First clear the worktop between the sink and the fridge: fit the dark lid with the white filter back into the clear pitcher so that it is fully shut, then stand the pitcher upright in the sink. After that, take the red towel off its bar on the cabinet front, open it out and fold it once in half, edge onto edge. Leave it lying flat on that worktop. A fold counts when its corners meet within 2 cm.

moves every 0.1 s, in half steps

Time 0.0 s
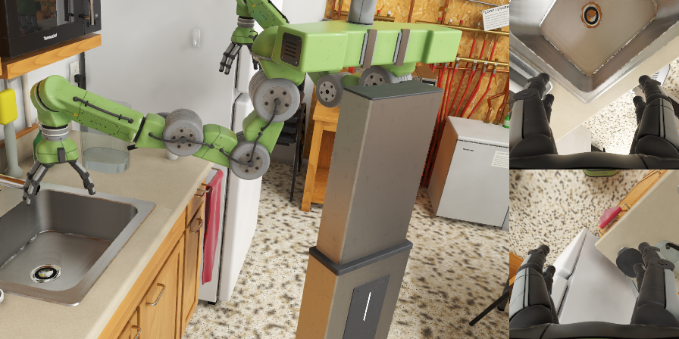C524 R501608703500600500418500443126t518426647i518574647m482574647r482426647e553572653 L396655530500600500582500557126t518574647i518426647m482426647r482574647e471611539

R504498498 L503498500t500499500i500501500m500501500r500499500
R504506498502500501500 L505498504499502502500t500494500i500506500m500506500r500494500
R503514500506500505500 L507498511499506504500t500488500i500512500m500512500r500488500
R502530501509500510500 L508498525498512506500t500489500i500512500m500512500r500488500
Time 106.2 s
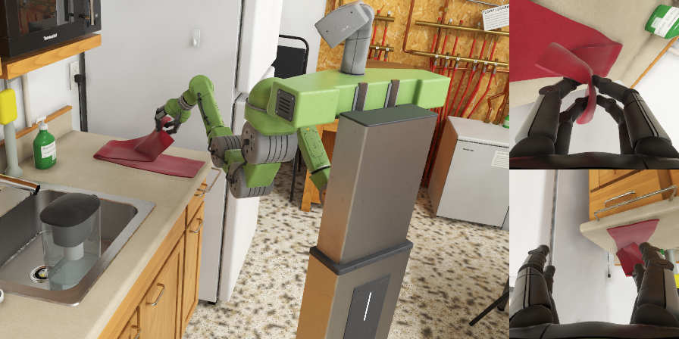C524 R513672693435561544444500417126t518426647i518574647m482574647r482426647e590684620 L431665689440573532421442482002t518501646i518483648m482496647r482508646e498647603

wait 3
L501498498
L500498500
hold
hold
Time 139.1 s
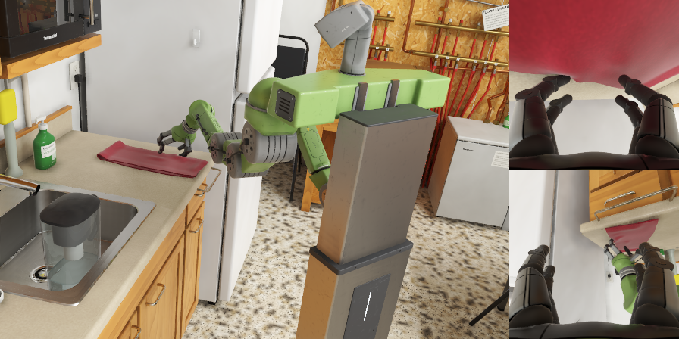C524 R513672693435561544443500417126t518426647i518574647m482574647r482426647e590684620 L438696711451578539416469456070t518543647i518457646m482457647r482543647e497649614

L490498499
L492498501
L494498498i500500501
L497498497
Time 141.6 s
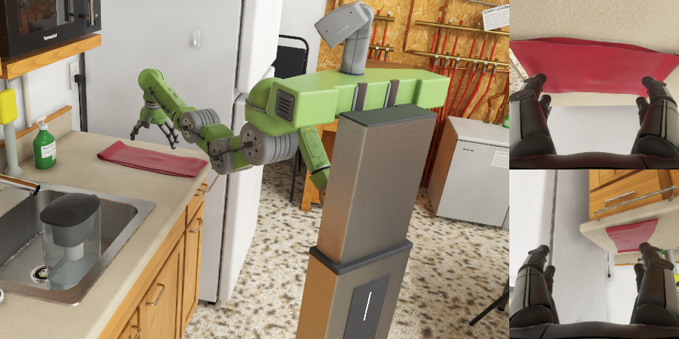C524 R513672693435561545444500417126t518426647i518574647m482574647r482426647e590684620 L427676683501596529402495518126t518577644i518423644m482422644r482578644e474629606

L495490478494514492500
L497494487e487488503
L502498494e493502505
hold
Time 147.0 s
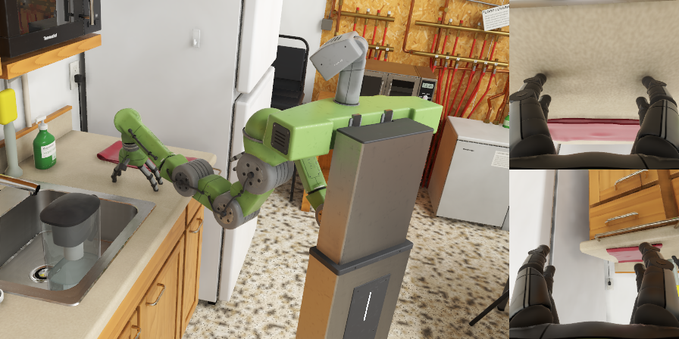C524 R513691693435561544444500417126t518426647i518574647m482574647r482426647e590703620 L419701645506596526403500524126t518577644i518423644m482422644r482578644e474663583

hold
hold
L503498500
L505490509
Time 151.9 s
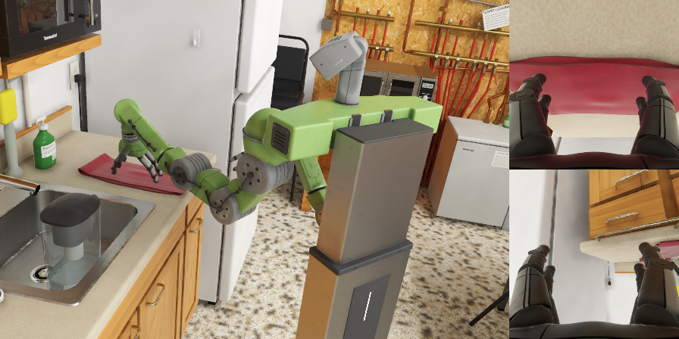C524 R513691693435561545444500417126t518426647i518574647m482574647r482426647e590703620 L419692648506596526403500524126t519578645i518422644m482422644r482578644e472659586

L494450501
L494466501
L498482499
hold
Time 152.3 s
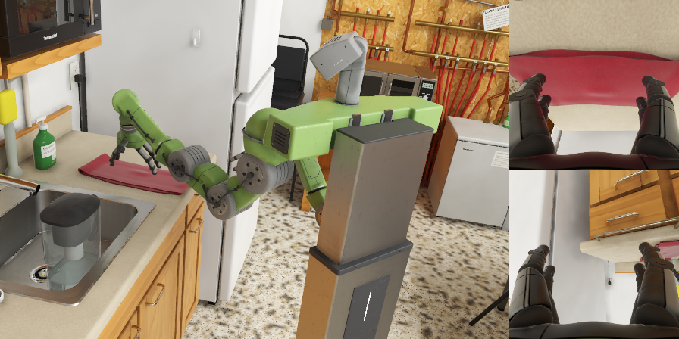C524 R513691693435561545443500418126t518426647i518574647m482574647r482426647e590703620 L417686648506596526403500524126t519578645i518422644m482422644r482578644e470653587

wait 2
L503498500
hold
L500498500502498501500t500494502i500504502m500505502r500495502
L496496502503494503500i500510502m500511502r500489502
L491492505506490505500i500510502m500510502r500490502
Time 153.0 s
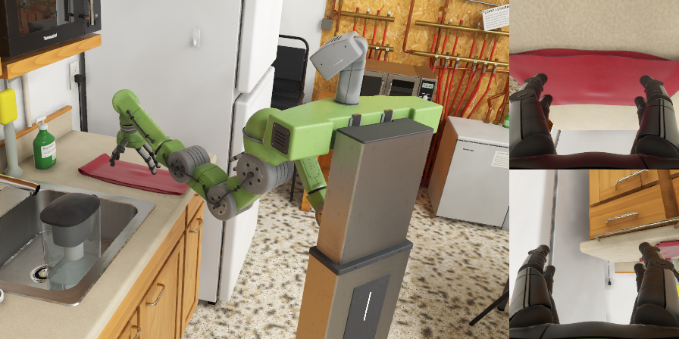C524 R513691693435561545443500417126t518426647i518574647m482574647r482426647e590703620 L417686648505596527402499522126t519574646i518426646m482426646r482574646e470654587

L485488511511486509500
L480486515515480513500e504526495
L475486518520476514500e506528492
Re500496500 L471484520521472515500t500499500e507534495
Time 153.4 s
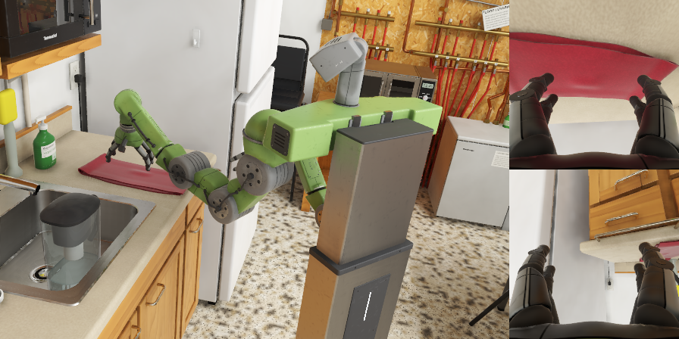C524 R513691693435561544444500417126t518426647i518574647m482574647r482426647e589704620 L412684652493593536401489508123t519572647i518433646m482432647r482568646e471659586

L469482521522472518500
L471482520522472518500t500498500
L472486521523472516500i500503501m500503501r500497501
L469486521522474518500t500494501i500509502m500509502r500491502
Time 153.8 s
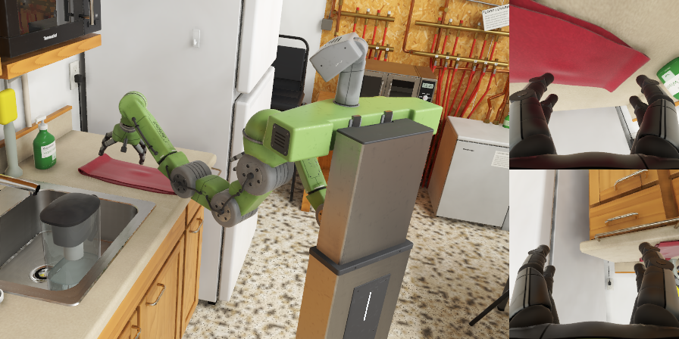C524 R513691693435561545443500417126t518426647i518574647m482574647r482426647e590703620 L404680657473584547404478484121t519570647i518433647m482433647r482567647e473666586

L464488522517474520500t500498500i500501500m500502500r500498500
L460490524516474521500i500497499m500497499r500503499
L452494523514474524500r500505499
L447498523511474527500
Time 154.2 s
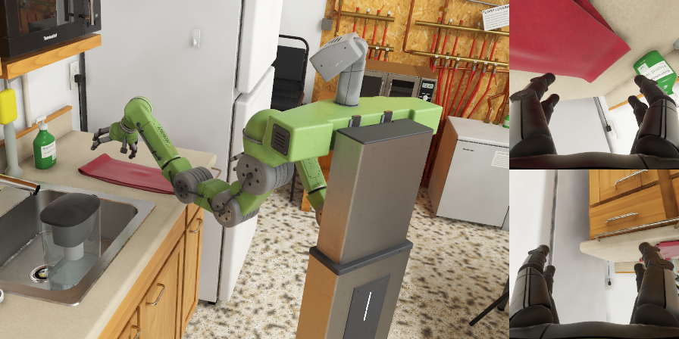C524 R513691693435561545443500418126t518426647i518574647m482574647r482426647e590703620 L394678662452573549413467463118t519568647i518434647m482434647r482566647e474671588

L441500524507476529500i500499500m500499500
L440502523506476531500
L440504525506476531500
L442504522506476531500
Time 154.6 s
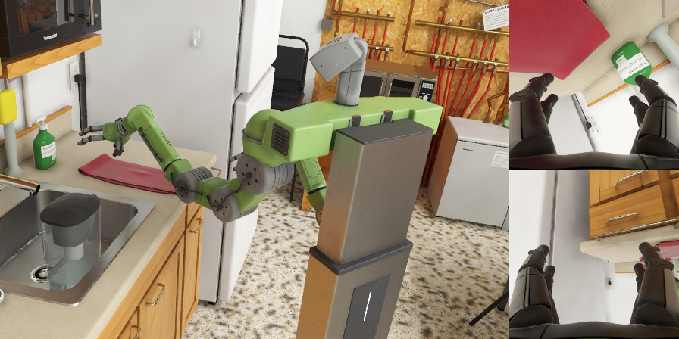C524 R513691693435561545443500418126t518426647i518574647m482574647r482426647e590703620 L380678667430558541430453447119t519568647i518433647m482433647r482567647e475672592

L449502520505480528500
L462500515503484521500
L475500508501490514500
L488500505501494508500
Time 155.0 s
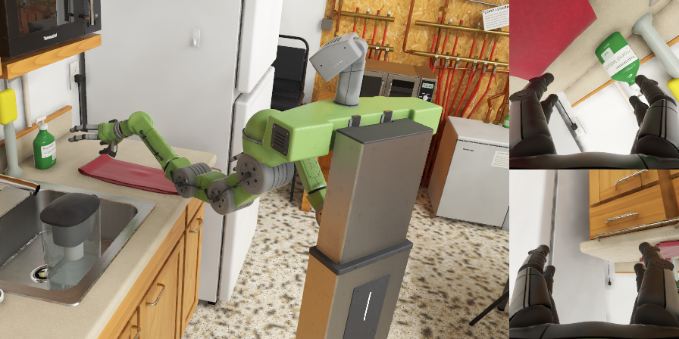C524 R513691693435561545443500418126t518426647i518574647m482574647r482426647e590703620 L370678671418546533444445438119t519568647i518433647m482433647r482567647e474671596

hold
L501496498
hold
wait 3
L503498500
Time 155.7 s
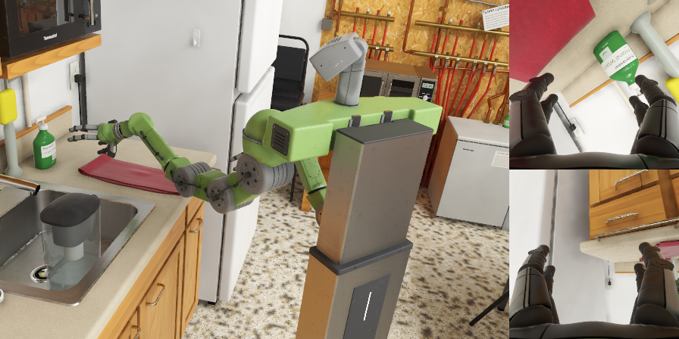C524 R513691693435561545443500417126t518426647i518574647m482574647r482426647e590703620 L369679671417545532446444437119t519568647i518433647m482433647r482567647e474671597

hold
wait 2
L503502500502500501500
L500510500
L497516500
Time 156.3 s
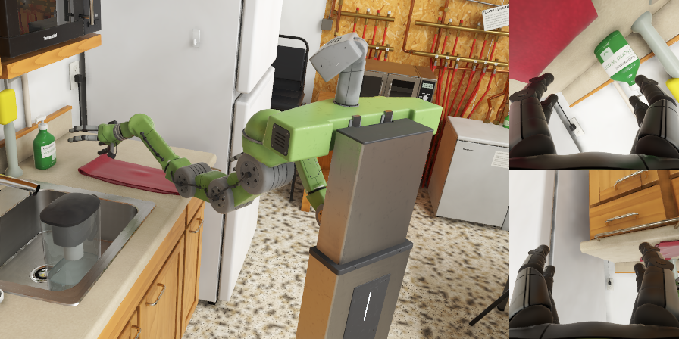C524 R513691693435561545443500417126t518426647i518574647m482574647r482426647e590703620 L369680672416544533446444437119t519568647i518433647m482433647r482567647e474671597

L494518501
L494514501500500503500
L494512501
L494506501
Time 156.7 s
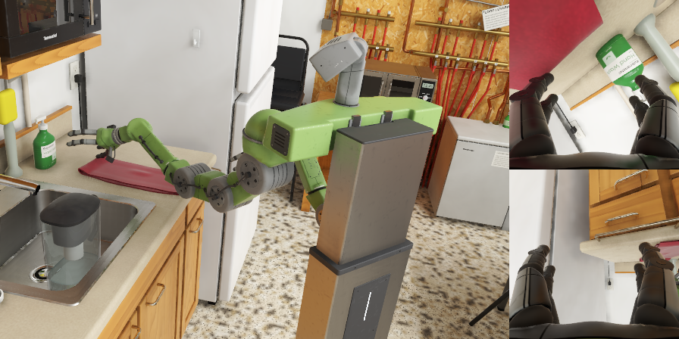C524 R513691693435561545443500417126t518426647i518574647m482574647r482426647e590703620 L368683672416543533447444437119t519568647i518433647m482433647r482567647e473672597

L494502501
L492500501
L492502501
L493502499
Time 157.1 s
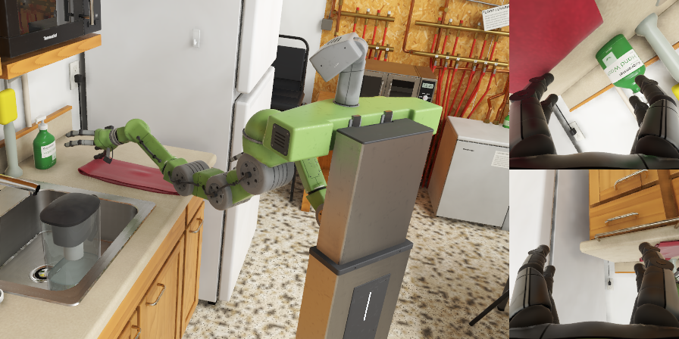C524 R513691693435561545443500417126t518426647i518574647m482574647r482426647e590703620 L365684673416543533447444437119t519568647i518433647m482433647r482567647e472670598

L493504499
L493504499
L496504499
L497508500
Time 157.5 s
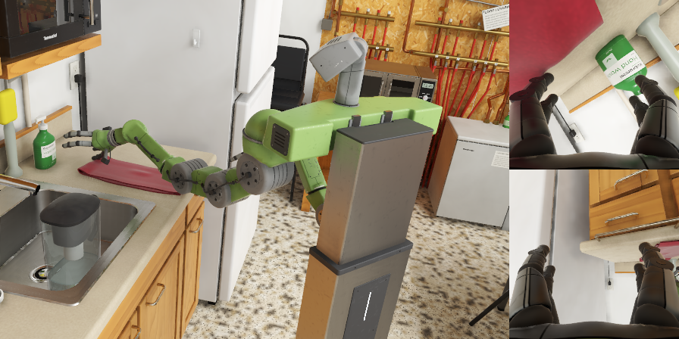C524 R513691693435561545443500417126t518426647i518574647m482574647r482426647e590703620 L364686673416543533447444437119t519568647i518433647m482433647r482567647e471669598

L497506500
L497504497
L500504497
hold
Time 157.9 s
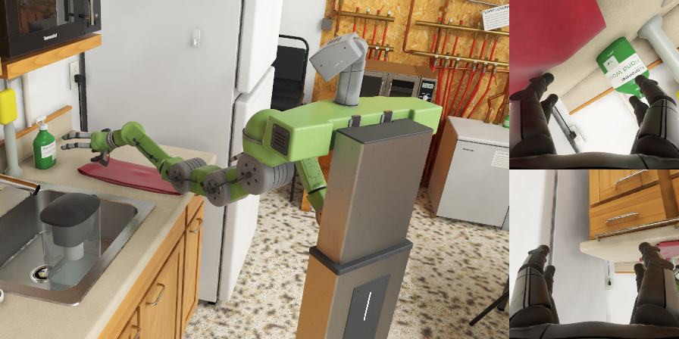C524 R513691693435561545443500417126t518426647i518574647m482574647r482426647e590703620 L363688673416543533447444437119t519568647i518433647m482433647r482567647e470668598

hold
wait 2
L501492498
L501488498
L504482498500500497500
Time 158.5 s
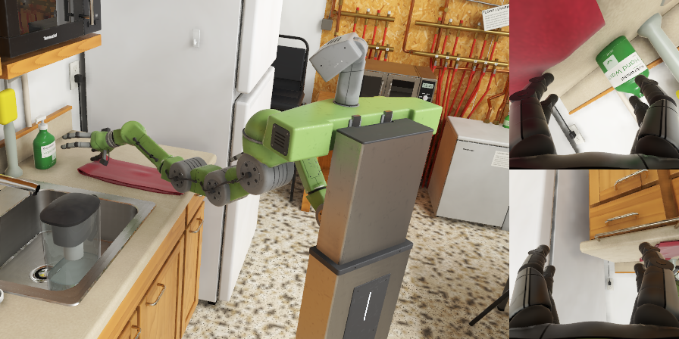C524 R513691693435561545443500417126t518426647i518574647m482574647r482426647e590703620 L362687673416543533447444437119t519568647i518433647m482433647r482567647e470668598

L507480498
L511480496
L515484494
L518488494
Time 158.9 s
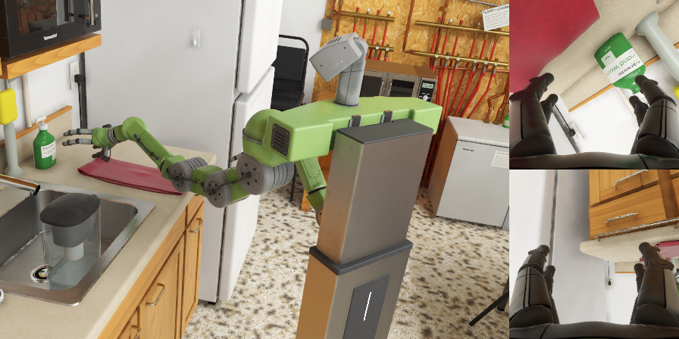C524 R513691693435561545443500417126t518426647i518574647m482574647r482426647e590703620 L364683673417544533446444437119t519568647i518433647m482433647r482567647e471668598

L521492494
L519496495
L513496497
L507498498
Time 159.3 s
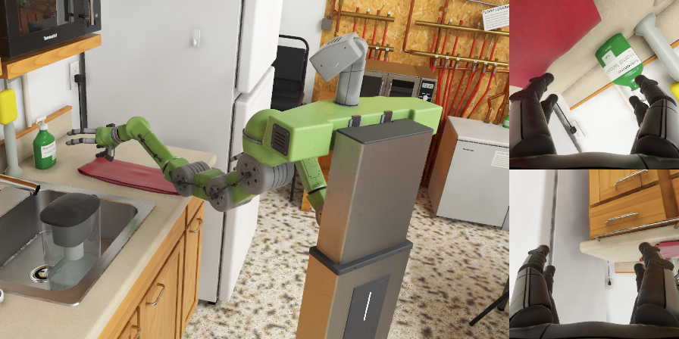C524 R513691693435561545443500417126t518426647i518574647m482574647r482426647e590703620 L367683672416544533446444437119t519568647i518433647m482433647r482567647e473671597

hold
hold
L503500500
L503504500
L500508500
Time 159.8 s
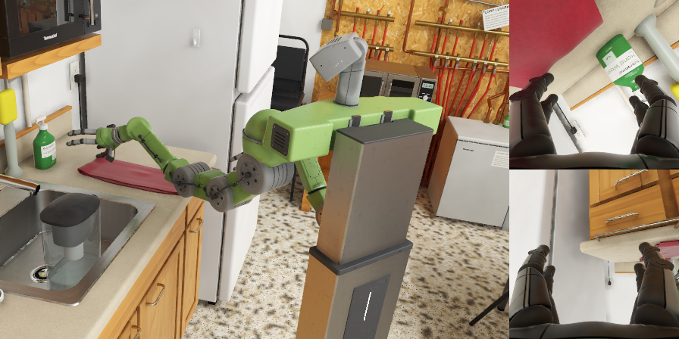C524 R513691693435561545443500417126t518426647i518574647m482574647r482426647e590703620 L368683672416544532446444437119t519568647i518433647m482433647r482567647e473671597

L498510499
L496510499
L496510499
L497508500
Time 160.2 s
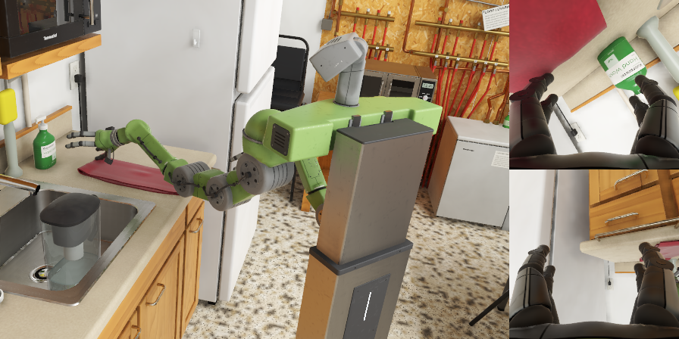C524 R513691693435561545443500417126t518426647i518574647m482574647r482426647e590703620 L366686673416544532446444437119t519568647i518433647m482433647r482567647e472671597

L498508499
L500508497
L501508498
L501506498
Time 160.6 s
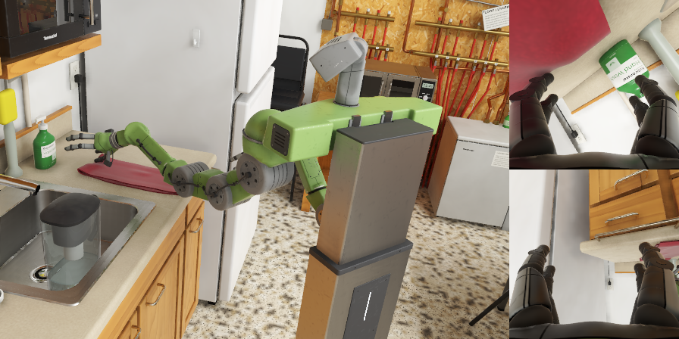C524 R513691693435561545443500417126t518426647i518574647m482574647r482426647e590703620 L366688673416544533446444437119t519568647i518433647m482433647r482567647e472671597

L501504498
hold
L501502498499500502500
Li500499500
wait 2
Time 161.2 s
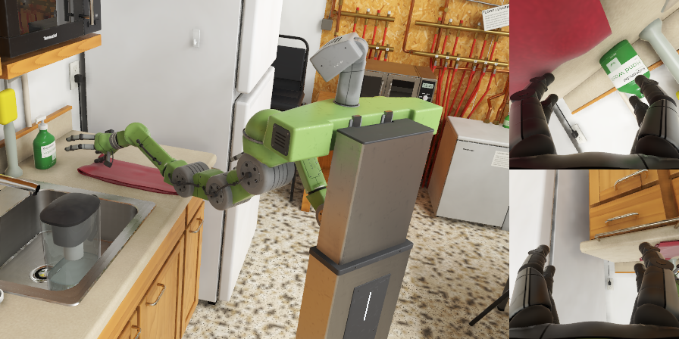C524 R513691693435561545443500417126t518426647i518574647m482574647r482426647e590703620 L366688673416544533446444437119t519568647i518433647m482433647r482567647e472671597

L498502499
L496502499i500498500
L494504498
L493504499
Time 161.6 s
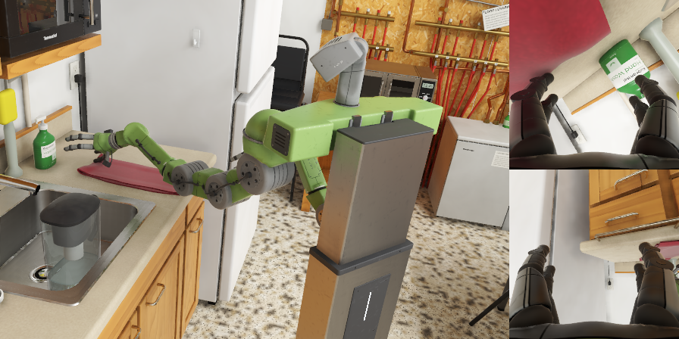C524 R513691693435561545443500417126t518426647i518574647m482574647r482426647e590703620 L365688673416544533446444437120t519568647i518432647m482433647r482567647e471670598

L490504499i500499499
L490504499
L490504499
L490502499
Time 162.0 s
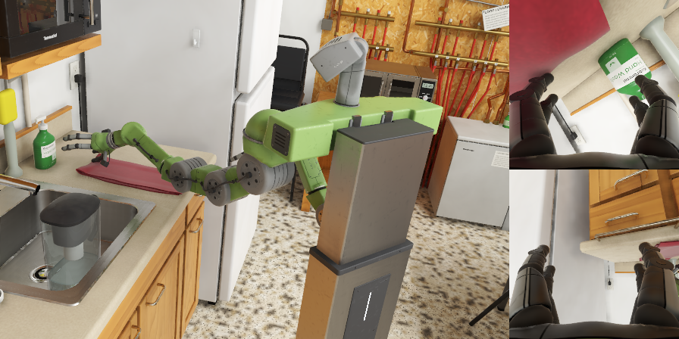C524 R513691693435561545443500418126t518426647i518574647m482574647r482426647e590703620 L363689673417544533446444437120t519568647i518432646m482433647r482567647e470668598

L493502499
L494502498i500499500
hold
hold
hold
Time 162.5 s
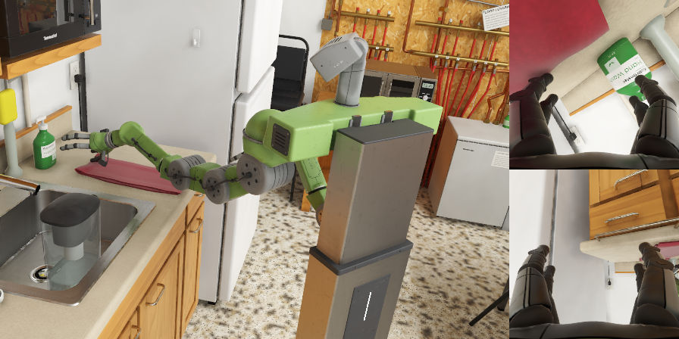C524 R513691693435561545443500417126t518426647i518574647m482574647r482426647e590703620 L362688674417544533446444437120t519568647i518432646m482433647r482567647e469666599

R491498498500500497500
R478496498501498493500
R460492501502496488500 Li500500501
R443490500501494483500
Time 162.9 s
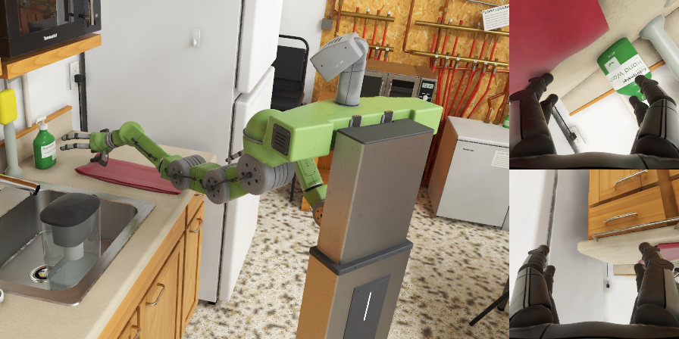C524 R508690693437564544445503417126t518426647i518574647m482574647r482426647e586701622 L362688674416544533446444437120t519568647i518432646m482433647r482567647e469666599

R429488498501494480500
R420484499502492478500
R415484499502492476500
R416484498502492476500
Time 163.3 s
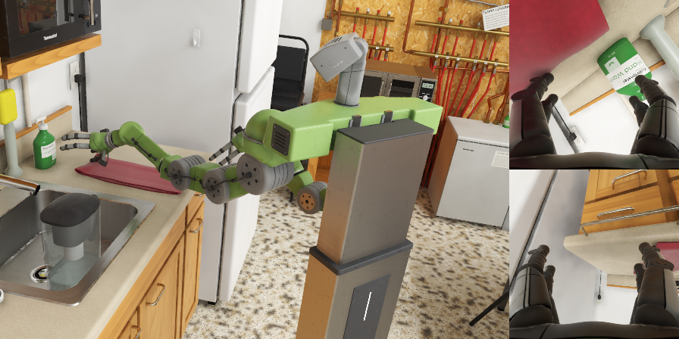C524 R491688693446573541451513414126t518426647i518574647m482574647r482426647e571691629 L362688674417544533446444437120t519568647i518432647m482433647r482567647e469666599

R420488496501494480500
R424494497501494483500 L501504498
R433502499503496487500 Li500500499
R444510498502496491500
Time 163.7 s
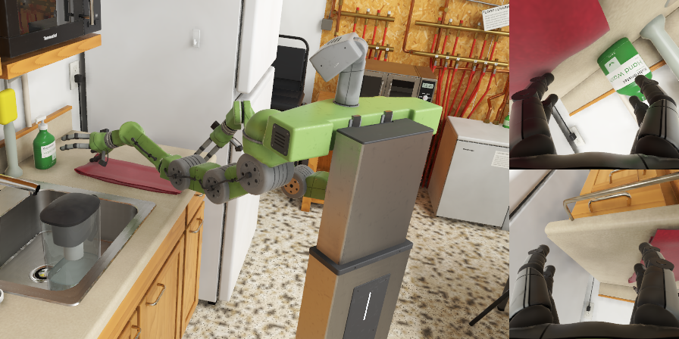C524 R475687692455580540457520412126t518426647i518574647m482574647r482426647e556680632 L361689674417544533446445437119t519568647i518433647m482433647r482567647e469666599

R457516498
R467516499 L503502497
R479514501
R487508500
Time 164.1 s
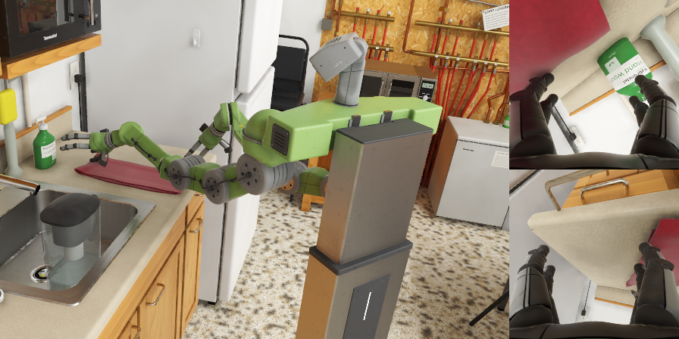C524 R467690692457581540458521412126t518426647i518574647m482574647r482426647e552678633 L361689674417544533446445437119t519568647i518433646m482433647r482567647e469666599

hold
Li500499500
hold
hold
